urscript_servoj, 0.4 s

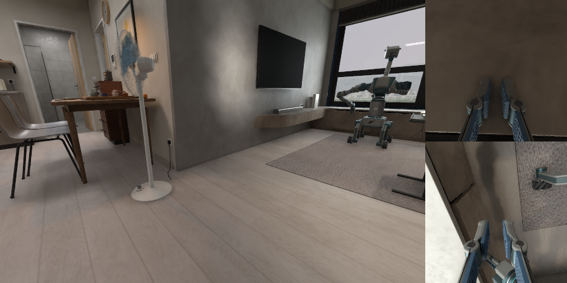R joints 108 1 -81 96 77 -100 13, 480 110 592, 0 0 -100, -99 17 0, 19. L joints 69 69 -81 104 10 -36 79, 573 384 371, 64 0 -77, 0 100 -1, 15. Torso joints 21. Base. Camera -3541 -451 788, 62 74 -26, 76 -65 -2
servoj([1.8833, 0.0108, -1.4182, 1.6733, 1.3380, -1.7408, 0.2243]) # right
rq_move(206) # right
servoj([1.2098, 1.2001, -1.4110, 1.8238, 0.1737, -0.6341, 1.3775]) # left
rq_move(216) # left
set_torso([0.021])
set_base([0.000, 0.000, 0.0000])

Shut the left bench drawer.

servoj([1.2173, 1.1924, -1.4107, 1.8098, 0.1849, -0.6295, 1.3659]) # left
rq_move(215) # left
set_base([0.000, 0.000, 0.0001])
